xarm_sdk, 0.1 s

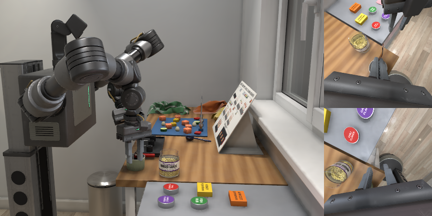R 400 -268 103, 0 0 -100, -71 -71 0, 32. L 374 -118 131, 39 -48 -78, -89 -43 -19, 2. Base. Camera 613 -1344 511, -11 97 -21, 99 11 0
right.set_servo_cartesian([399.9, -268.1, 102.5, 179.9, 0.0, -45.0])
right.set_gripper_position(249)
left.set_servo_cartesian([373.9, -118.1, 131.4, -166.7, -36.3, -72.2])
left.set_gripper_position(12)
base.move(0.0, 0.0, 0.0)

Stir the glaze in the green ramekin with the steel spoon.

right.set_servo_cartesian([399.9, -267.9, 102.3, 179.9, 0.0, -45.0])
left.set_servo_cartesian([374.1, -118.2, 131.4, -166.7, -36.3, -72.2])
left.set_gripper_position(0)
